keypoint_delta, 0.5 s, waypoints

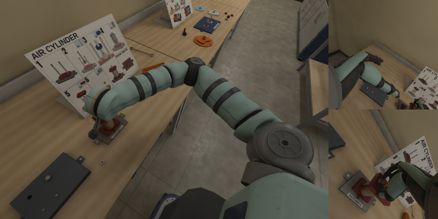R -192 479 295, 10 98 16, -87 1 50, 5, tips 13 26 90, 16 50 91, 5 38 53. L -266 244 0, -7 43 90, 94 -28 20, 81, tips 13 10 103, 18 -89 104, 3 -89 105. Base. Camera 596, 8 81 58, 100 -10 0

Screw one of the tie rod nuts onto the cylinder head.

R492500499500499501500499501t501501500i500501499m500499505 L501499501501501500501501499 B500500500
